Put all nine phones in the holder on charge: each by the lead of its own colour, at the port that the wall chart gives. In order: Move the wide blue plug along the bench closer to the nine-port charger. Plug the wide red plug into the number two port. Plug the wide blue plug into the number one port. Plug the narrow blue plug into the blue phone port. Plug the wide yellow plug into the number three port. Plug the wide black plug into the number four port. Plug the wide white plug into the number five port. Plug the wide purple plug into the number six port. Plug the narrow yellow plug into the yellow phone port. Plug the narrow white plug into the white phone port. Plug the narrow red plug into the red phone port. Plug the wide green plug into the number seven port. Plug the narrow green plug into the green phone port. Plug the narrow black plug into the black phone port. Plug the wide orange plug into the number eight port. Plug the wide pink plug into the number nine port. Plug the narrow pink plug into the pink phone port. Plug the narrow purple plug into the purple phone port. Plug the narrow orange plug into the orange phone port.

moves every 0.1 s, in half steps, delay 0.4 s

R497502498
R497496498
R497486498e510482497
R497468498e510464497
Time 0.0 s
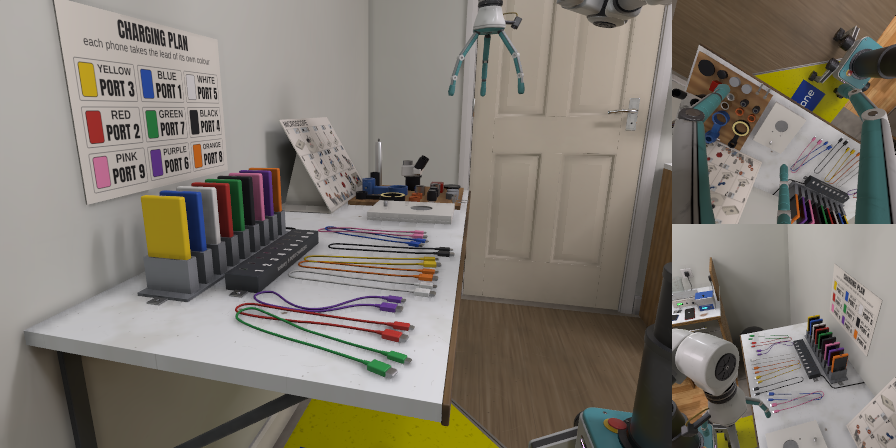C514 R597486551500600500475500403175t500404700i583548700m417548700e684431570

R497450498e508448499
R497438498e507444498
R497436498e506446499
R497444498e508448499
R497450498e508450499
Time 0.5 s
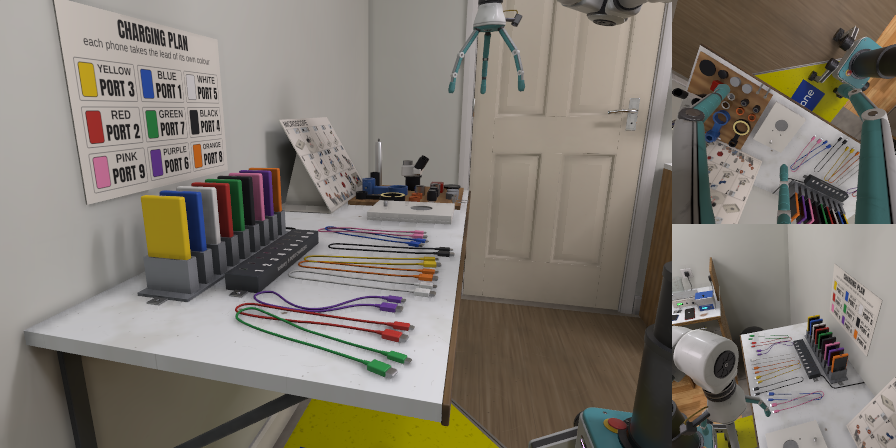C514 R597483551500600500475500403175t500404700i583548700m417548700e684426570

R498454499e510450497
R497454498e508450499
R497454498e508450499
R497454498e508450499
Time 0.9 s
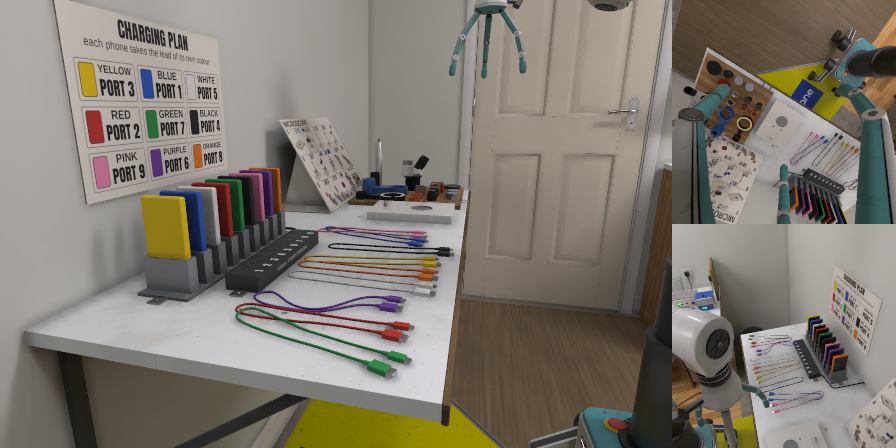C514 R597472551500600500475500403175t500404700i583548700m417548700e683417570

R497464498e511450498
R497480498e511464498
Re511482498
hold
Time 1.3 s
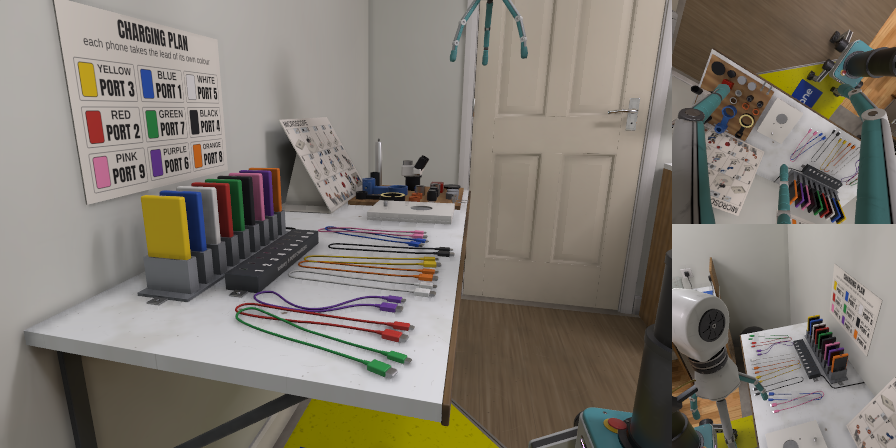C514 R597462551500600500475500403175t500404700i583548700m417548700e683409570

hold
hold
hold
B501502500
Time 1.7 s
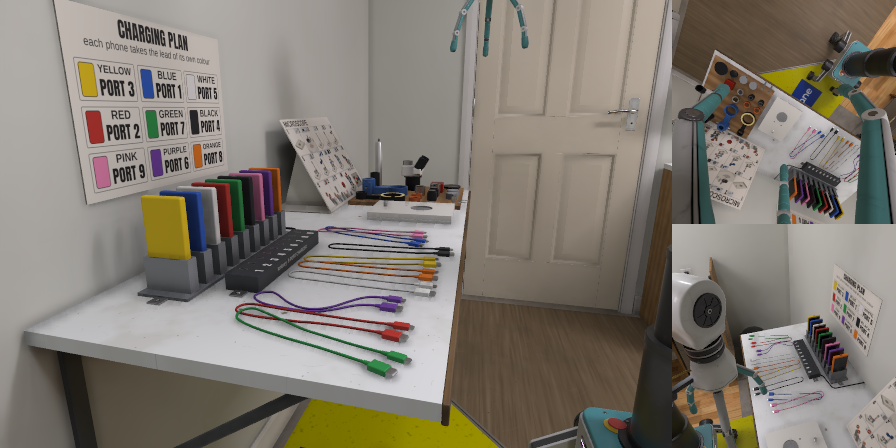C514 R597460551500600500475500403175t500404700i583548700m417548700e683404570

B505507499
R497500498 B511516499
B517526498
B522535498
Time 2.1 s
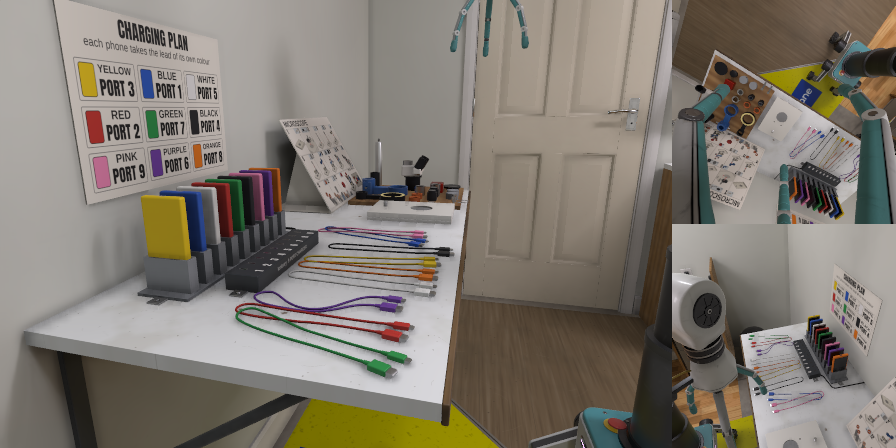C514 R597460551500600500475500403175t500404700i583548700m417548700e683404570

B527543497
B531549496
B534553496
B537555496
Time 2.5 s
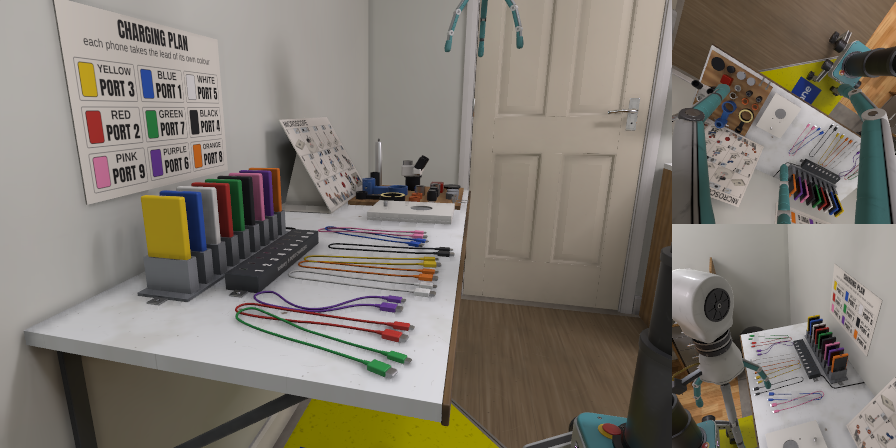C514 R587460542500600500474500403175t500404700i583548700m417548700e675404562

B538557496
B539558496
B537557496
B536556496
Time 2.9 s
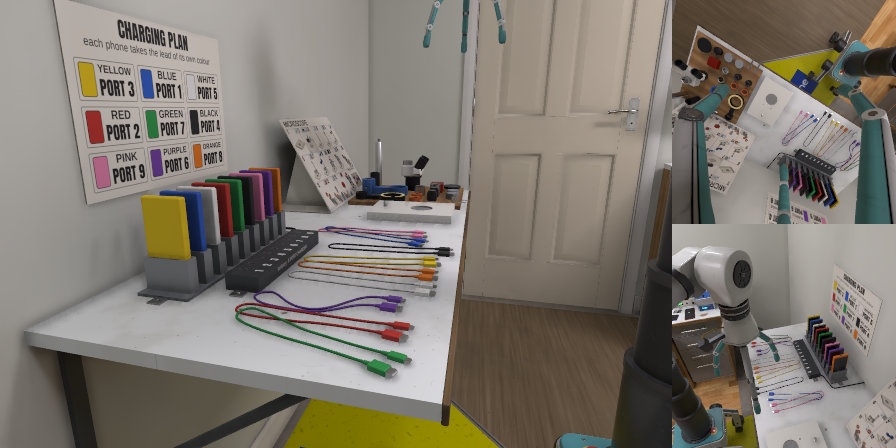C514 R571459526500600500473500404175t500404700i583548700m417548700e657404545

B533551497
B529543497
B524536497
B519529498
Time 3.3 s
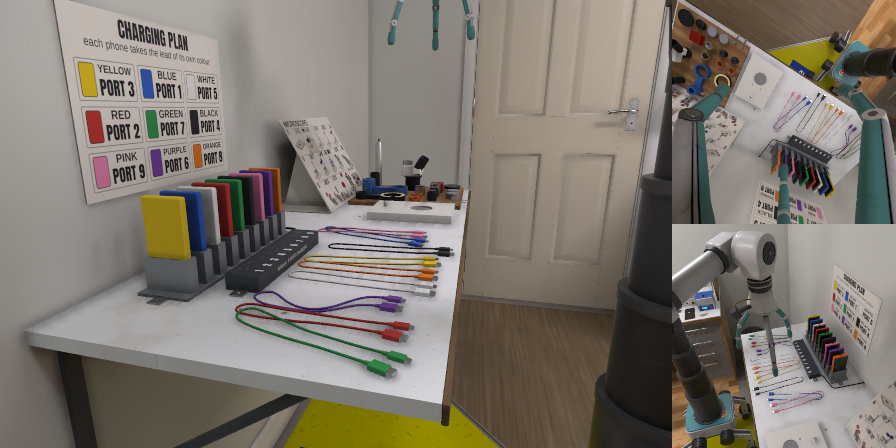C514 R547459505500600500472500404175t500404700i583548700m417548700e640404525

B513521499
B507511499
hold
hold
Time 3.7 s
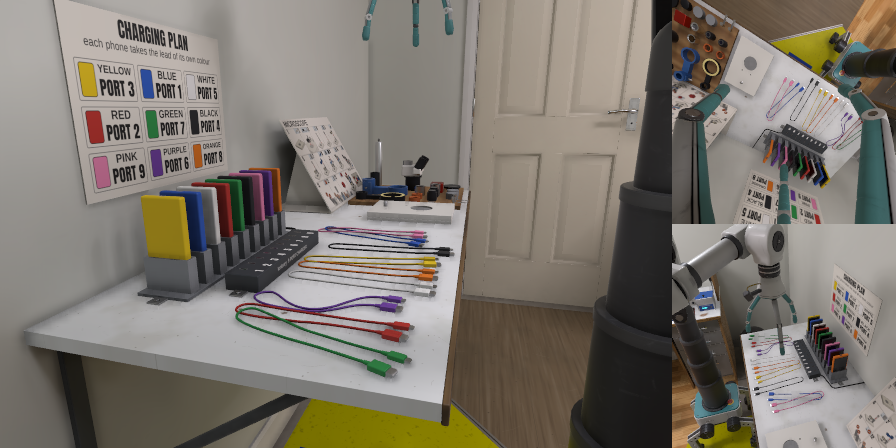C514 R536459496500600500471500404175t500404700i583548700m417548700e628404512

hold
R500502500
hold
hold
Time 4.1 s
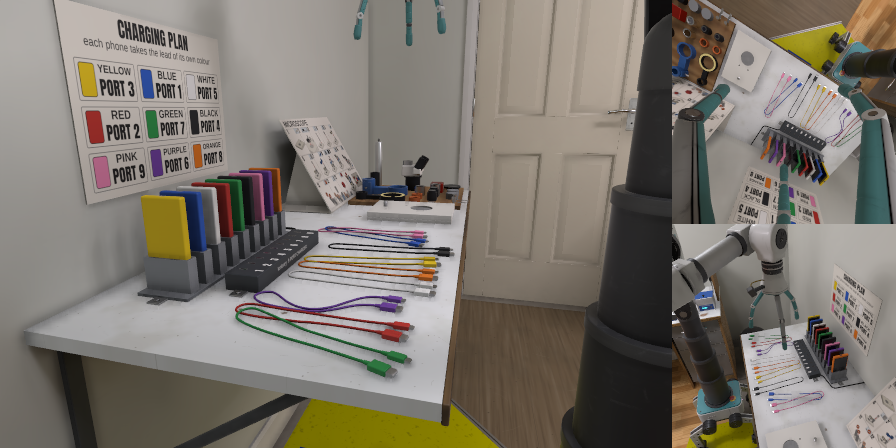C514 R535460495500600500471500404175t500404700i583548700m417548700e626404510

hold
hold
hold
hold
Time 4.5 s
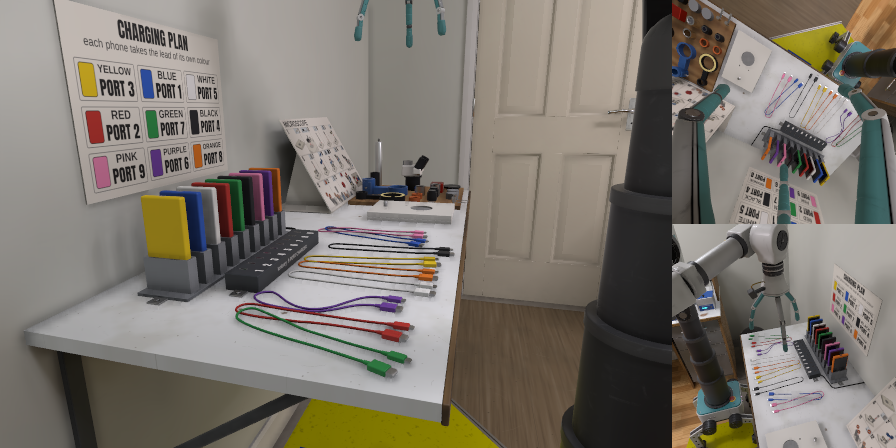C514 R534460495500600500471500404175t500404700i583548700m417548700e625404510

hold
R500506497500504500500
R497514498500512500500
R493526500502522501500
R488536499503530500500
R486548499503540500500
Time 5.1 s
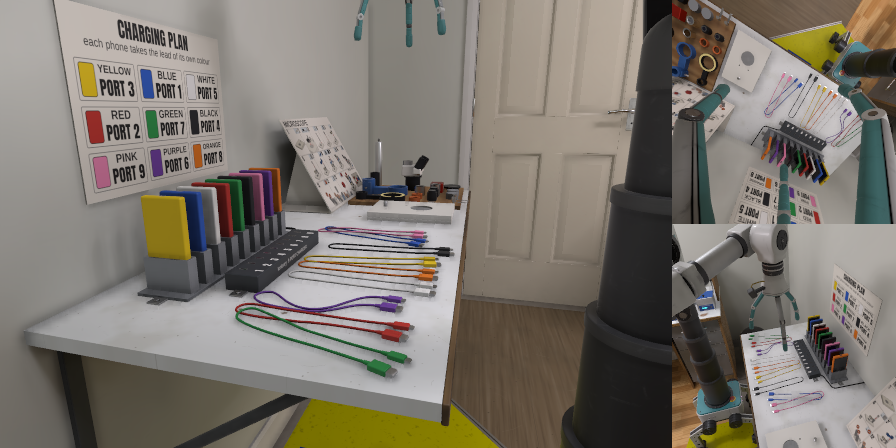C514 R534460495500600500470500405175t500404700i583548700m417548700e625404510

R484558498503548500500
R481570498503556502500
R482580497503564502500
R482588494503568502500
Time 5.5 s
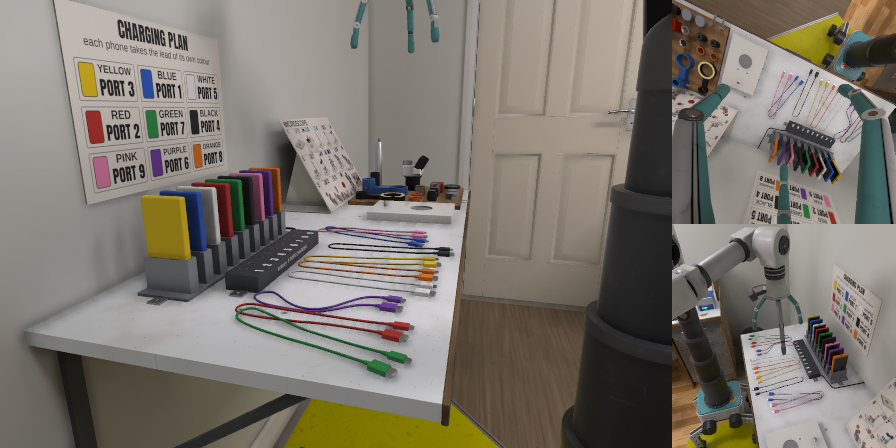C514 R533465495500600501456501410175t500404700i583548700m417548700e623405511

R484594491503572502500
R487600488503576502500
R492606484504578505500
R497608480504578505500
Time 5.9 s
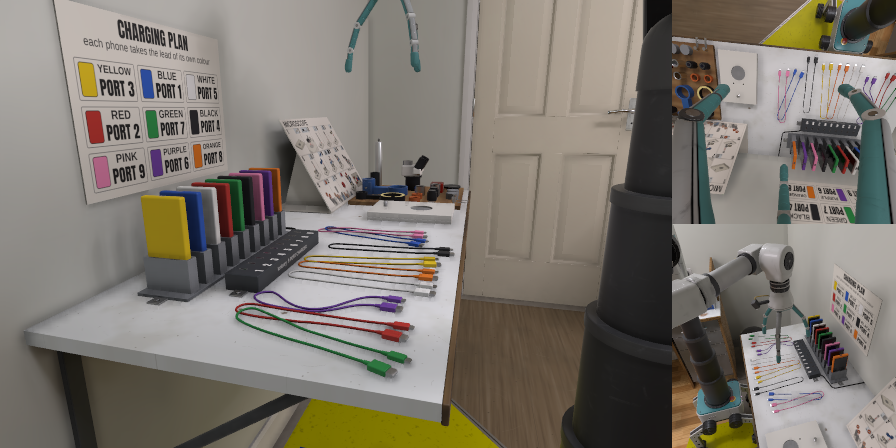C514 R529478495501600502427502432175t500404700i583548700m417548700e620407511

R501608478502576507500
R506606475501576506500e481538498
R510604470499572504500
R515598466499568504500
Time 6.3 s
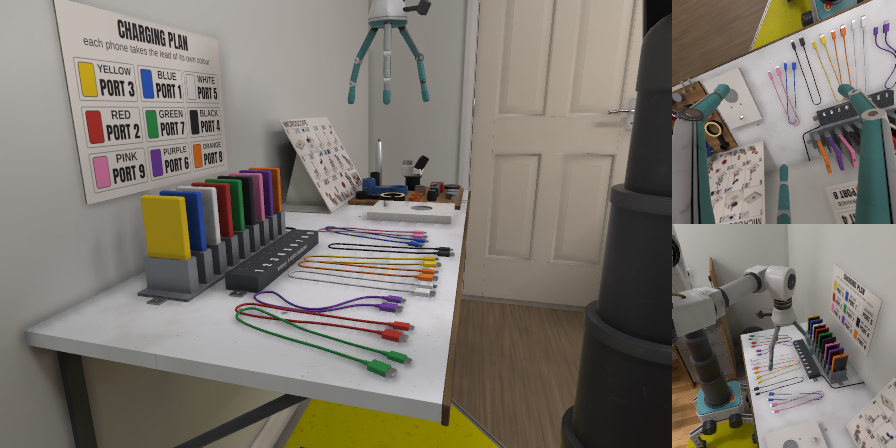C514 R527496493501600504404502471175t500404700i583548700m417548700e616411512

R518590466498562506500
R519582464496558505500
R521574466496550505500
R520564467498544503500
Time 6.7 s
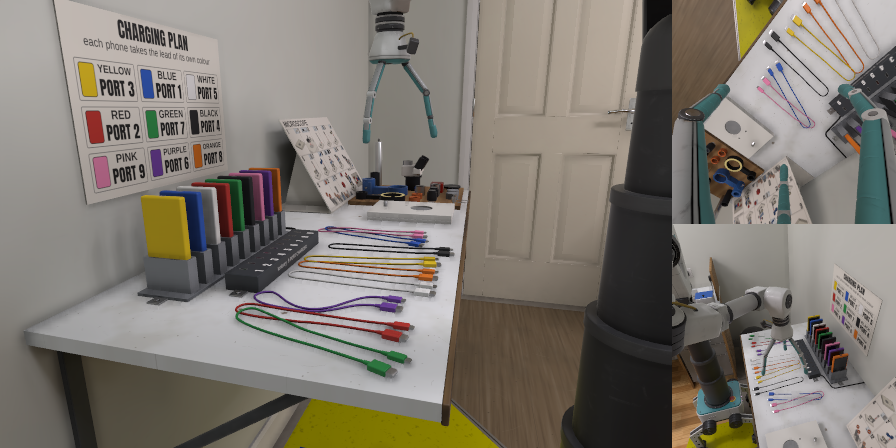C514 R528514488500600504401500515175t500404700i583548700m417548700e614417511

R518552473498536503500
R517540478496528502500
R514526485497518500500
R507516490499510502500
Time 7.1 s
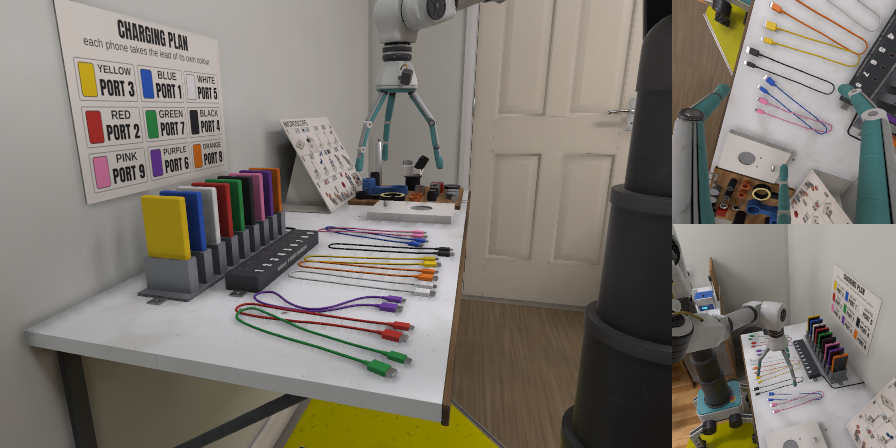C514 R531528482499600502412498548175t500404700i583548700m417548700e613421511

R504506495
hold
R503500500500500500500
hold
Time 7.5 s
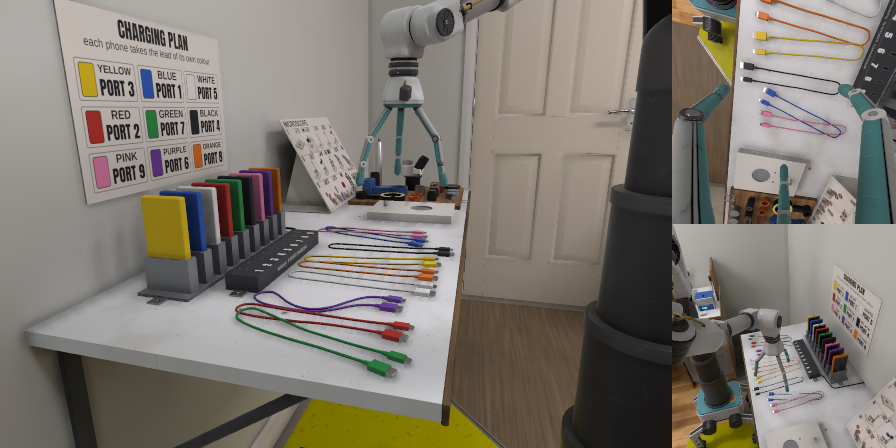C514 R533532479499600501418499557175t500404700i583548700m417548700e613423511

hold
R504510501500484500500t500505500i496498500m504498500
R508516503500468500500t500510500i491495500m509495500
R511524506500456500500t500512500i490494500m510494500
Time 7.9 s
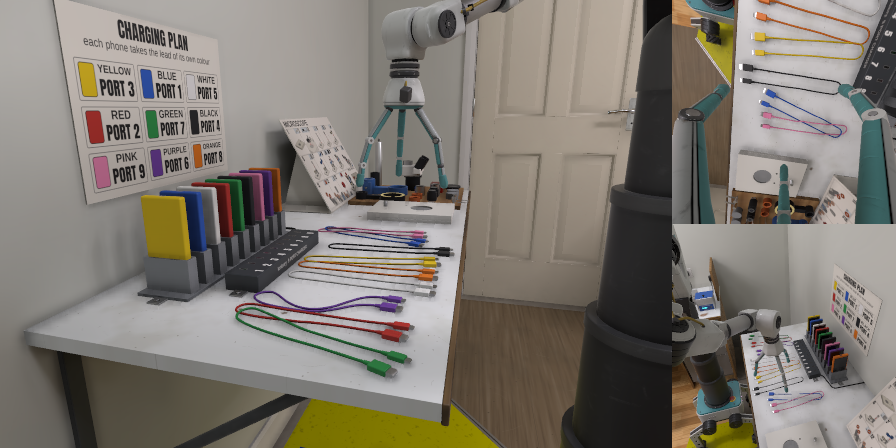C514 R533533479498600501418498557175t500404700i583548700m417548700e613423511

R512524507500452500500t500511500i491494500m509494500
R512526507501452498500t500511500i491494500m509495500
R512524507501452498500t500511500i490495500m510495500
R510524507500452500500t500511500i490495500m510495500
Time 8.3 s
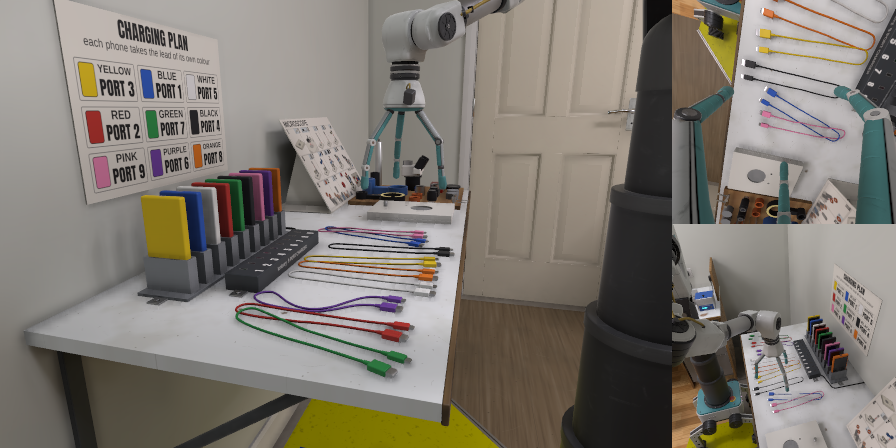C514 R533534480498600501411498545158t500414700i574543700m426543700e613423510

R510524507500452500500t500511500i490495500m510494500
R511524508500452500500t500511500i490494500m509494500
R512524507500454500500t500511500i490494500m510494500
R512524507500454500500t500511500i490494500m510494500
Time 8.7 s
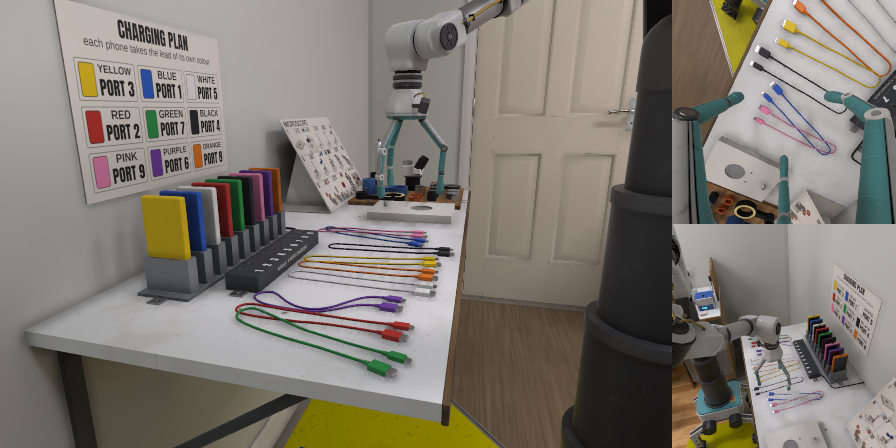C514 R535539482499600500401499514125t500431700i560535700m440535700e613424510

R512524507500454500500t500511500i490494500m510494500
R511524506502452501500t500512500i490494500m510494500
R511524506502452501500t500512500i490494500m510494500
R511524506501452498500t500512500i490494500m510494500
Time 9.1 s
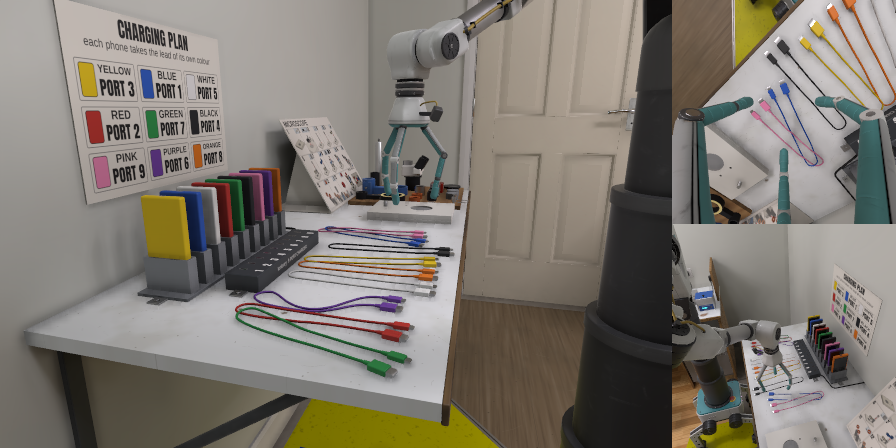C514 R537543483499600500401499486095t500446700i547527700m453527700e614425510

R511524508501452498500t500512500i489494500m511494500
R511524508501452498500t500512500i489494500m511494500
R511524508500452500500t500506500i490494500m510494500
R511524506500454500500t500505500i495497500m505497500
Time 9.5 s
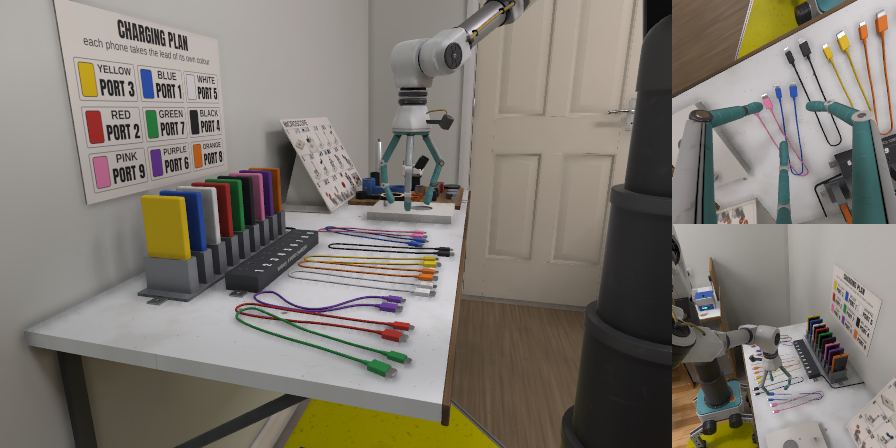C514 R539547484499600500409499458064t500463700i534519700m466519700e614425510

R511524506500454500500t500505499i496497499m505498499
R511524506500452500500t500514497i486492496m514492496
R511524508500452500500t500501500i499500500m501500500
R511524508500452500500t500496501m496502501
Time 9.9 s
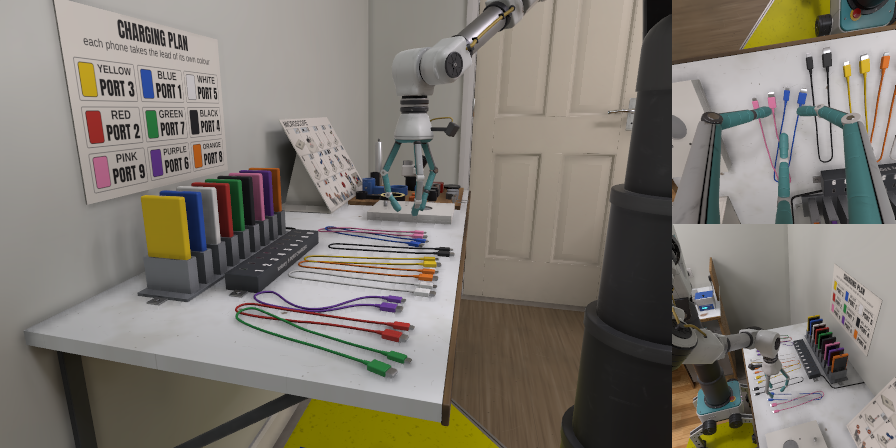C514 R540551486500600500423500437042t500472700i523513700m476513700e613426510

R512524507502452501500i507504502
R511524506502452501500
R511522506500456500500t500499500
R506516505500470500500
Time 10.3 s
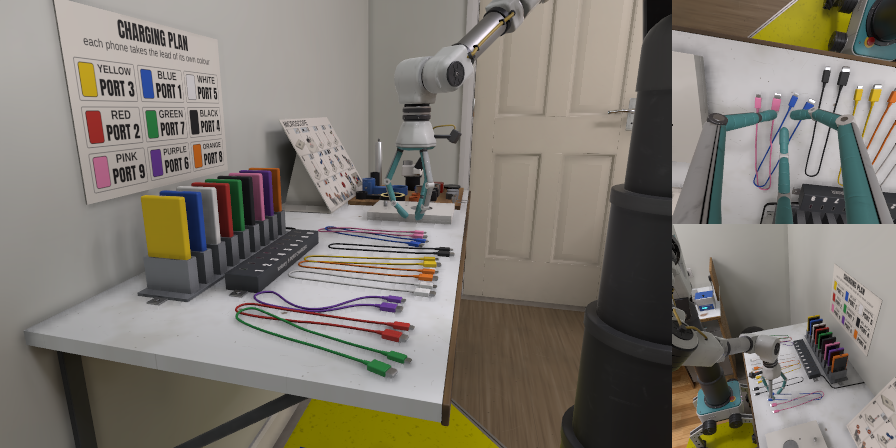C514 R542555487500600500447500415036t500475699i521512699m479512699e613427510

R504508501500484500500
hold
hold
hold
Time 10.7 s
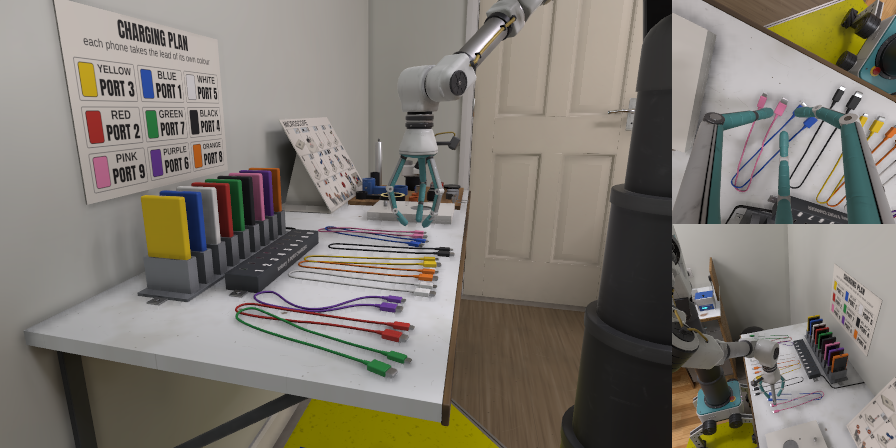C514 R544558488500600500467500406038t500474699i522513700m478513699e613428509

hold
hold
R501502498
R502502497
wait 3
Rt500501500i499500500m501499500
hold
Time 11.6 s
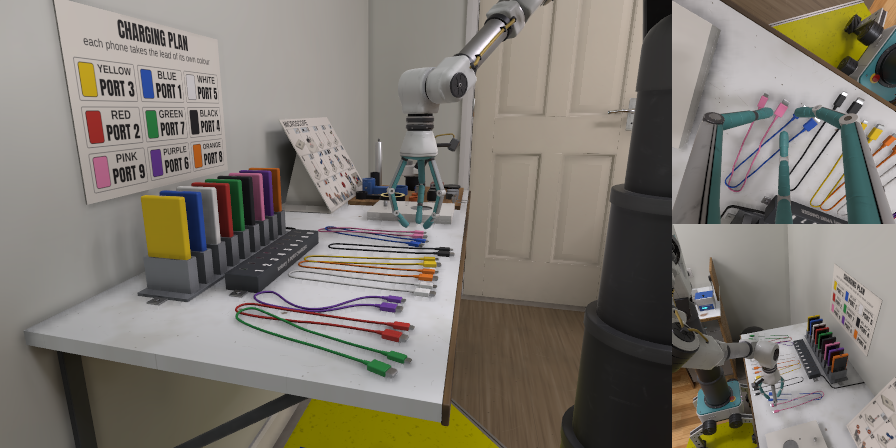C514 R544559488500600500469500405036t500475699i521513700m479512699e613428509

Rt500501500
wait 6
R503510500
R504518501
R504524501
R503526502500502500500
R503526502e484510498
R503524502
R502516501
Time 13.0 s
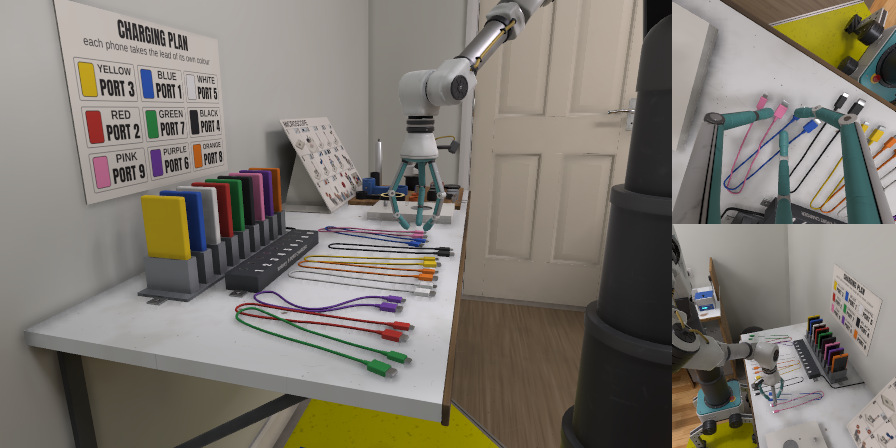C514 R544561488500600500469500405036t500475699i521513700m479512699e612430509

hold
hold
hold
R501502498
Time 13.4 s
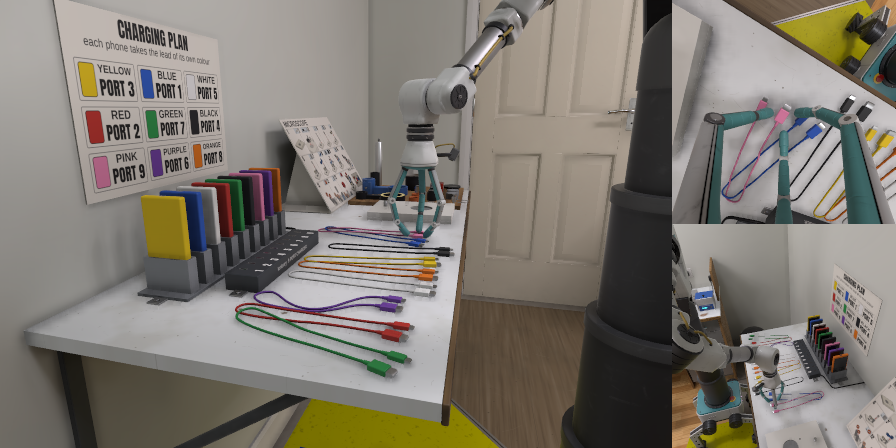C514 R544565489500600500468500405036t500475699i521513700m479512699e611431509

R501504498
hold
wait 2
R503502500
R503504500
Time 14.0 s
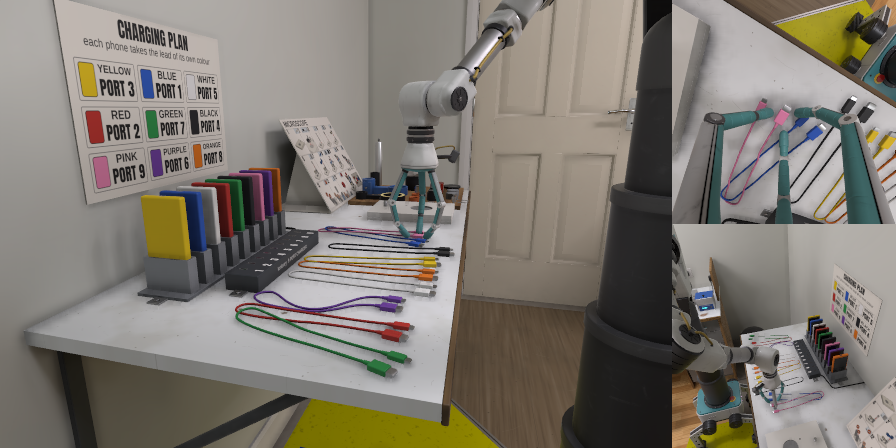C514 R544565489500600500468500405036t500475699i521513700m479512699e610431509

hold
hold
Ri500499500
Ri501499500
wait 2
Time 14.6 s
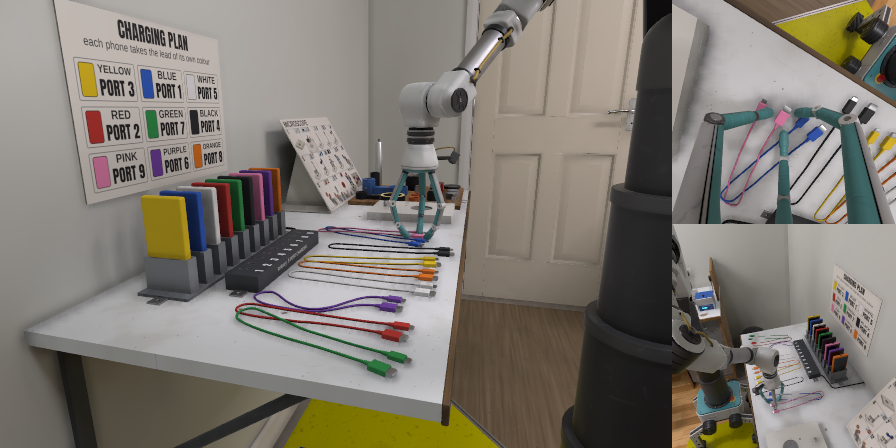C514 R544566489500600500468500405035t500476699i521512699m479512699e610431509

R501502498
R501504498
hold
Ri501501501
Rt500501500i500502501
hold
Ri500503501
hold
R501506498
Ri501504502
R501508498t500499500
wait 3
R501504498i502504501
R501502498i502505501
hold
Ri502504501
Ri502502501
Ri502500501
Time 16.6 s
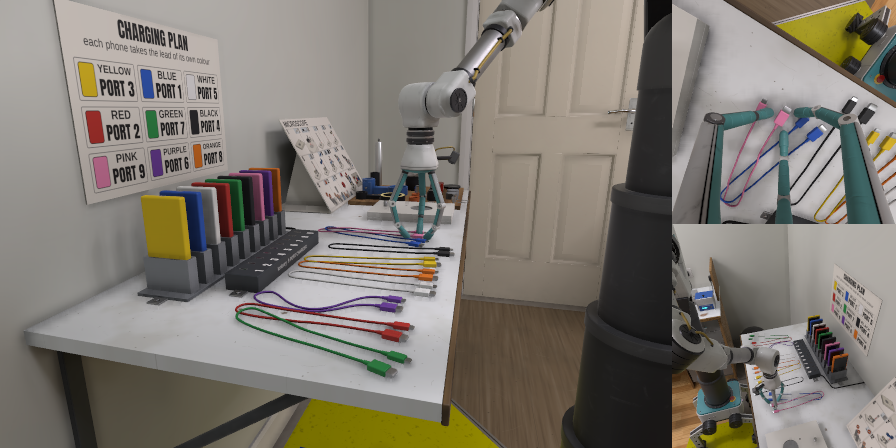C514 R544566489500600500468500405036t500475699i521513700m479512699e610432509

Ri502498500
Rt500513500i503499500m512494500
Ri488491500
Rt500510500i488492501m509495500
Rt500508500m506495500
Rt500511499m506494500
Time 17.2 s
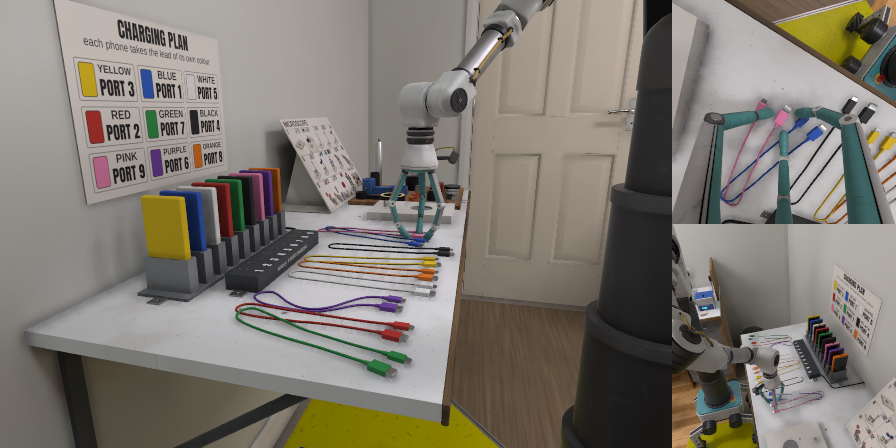C514 R544566489500600500468500405036t500476699i522513700m479512699e610432509

Rt500513497m507492498
Rt500515495m507491497
Rt500516493m506489495
Rt500514493m505488494
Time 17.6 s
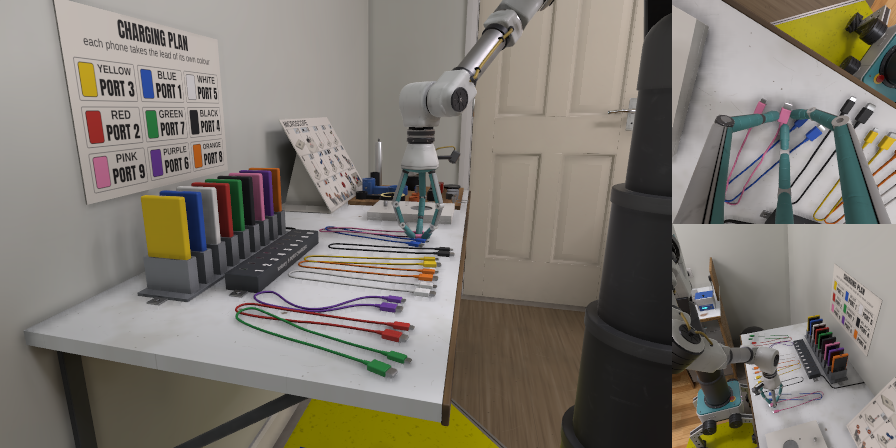C514 R545565489500600500468500405016t500486701i515509701m490507700e610431509

hold
hold
hold
R500498500
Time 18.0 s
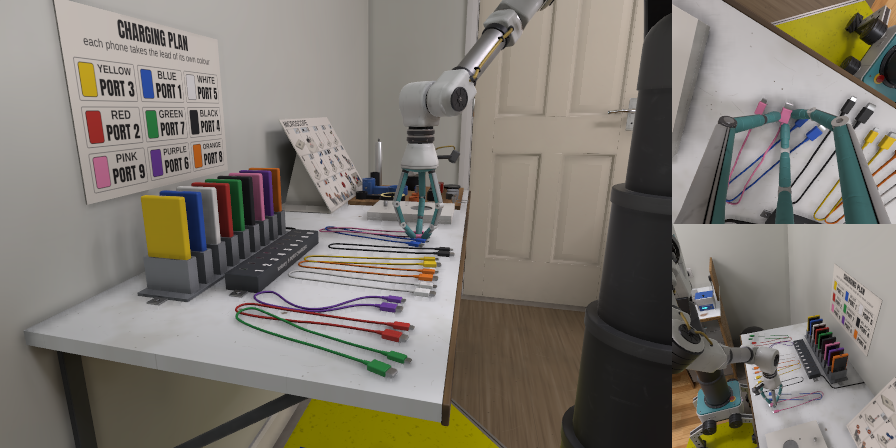C514 R545565489500600500468500405014t500488700i515510702m491507700e610431509

R500488497
R496476495502498501500
R494464491502496501500t500500501m500498501
R484452481500490500500t500500503m500497502
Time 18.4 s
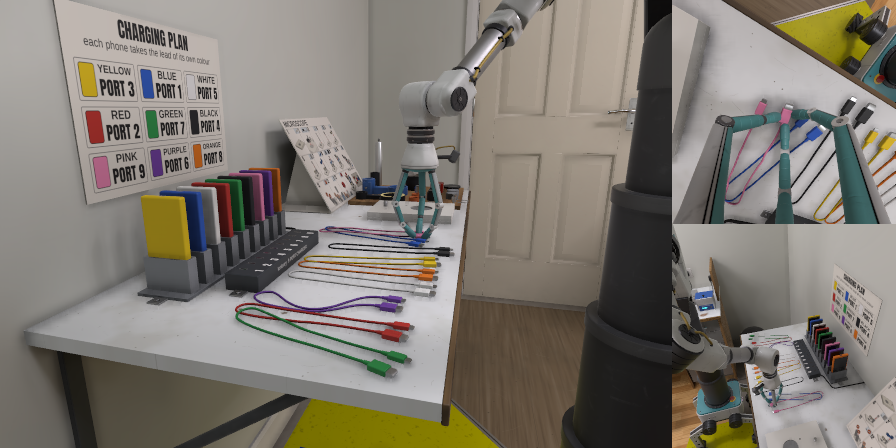C514 R545565489500600500468500405014t500489699i515510702m491507699e610431509

R474442471500486500500m500496502
R465440456500492500500t500505501m501495501
R462446447500502500500t500509497m503496499
R461454438500516500500t500511494m504497496
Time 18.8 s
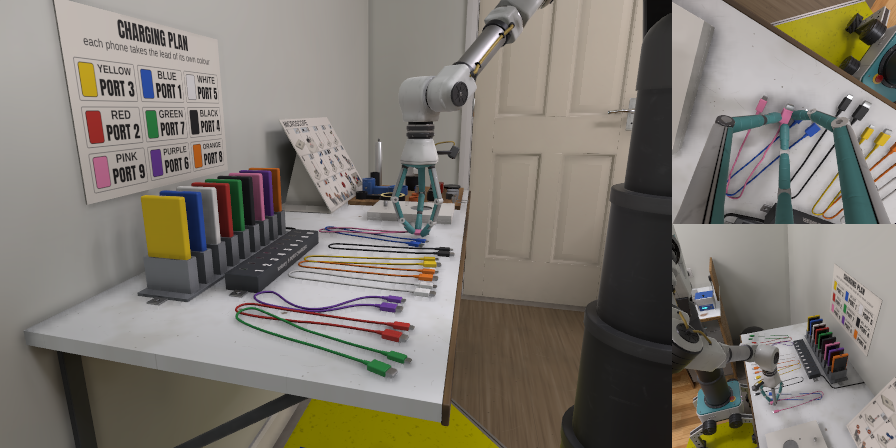C514 R543560488500600500471500404016t500486701i514510702m490506700e612429509

R462460434501524498500t500502496m500503498
R460464430500530500500t500500497m498505500
R461468431500530500500t500497499m497505501
R474478451t500498501m499501501
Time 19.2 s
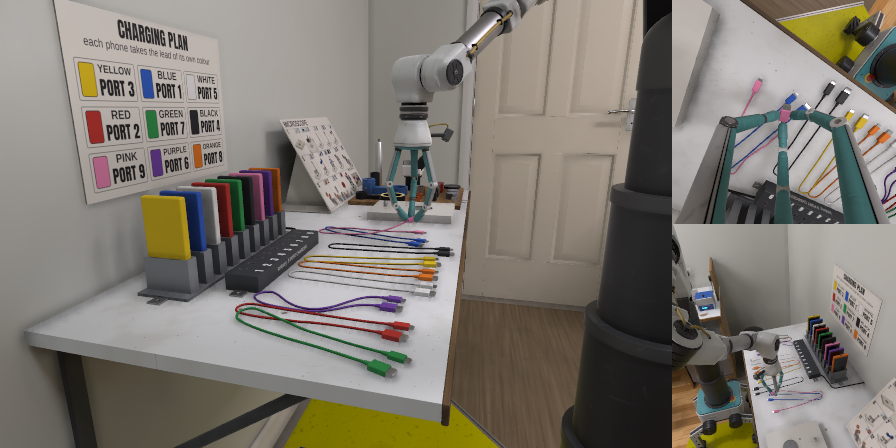C514 R538551481500600500473500404012t500489701i514510702m491502701e610428510

R488488476500510500500t500499502m500499500
hold
hold
hold
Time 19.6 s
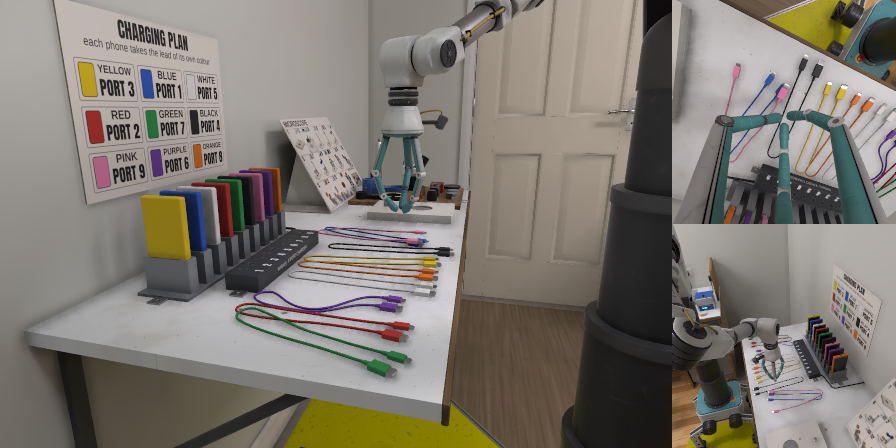C514 R531545469500600500457500410010t500489697i510505701m490507699e604432509

Rt500487500i501502499m498501500
Rt500486500
Rt500488500i501501499
hold
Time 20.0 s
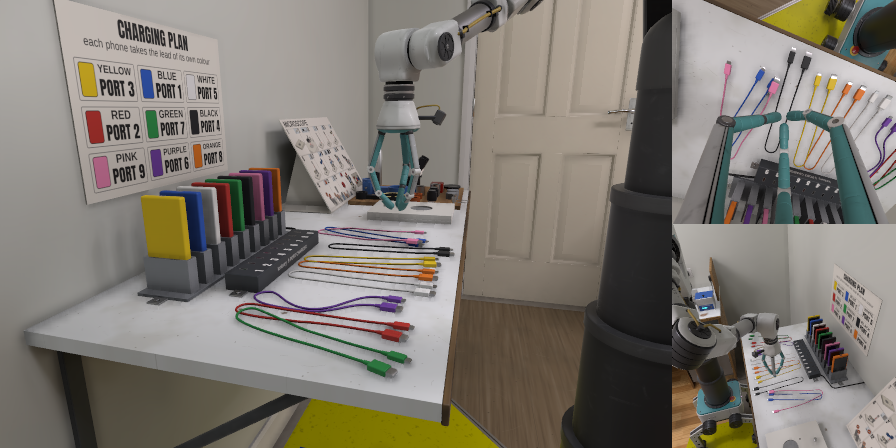C514 R530544468500600500455500411010t500488699i510505701m490506699e603433509

hold
hold
hold
hold
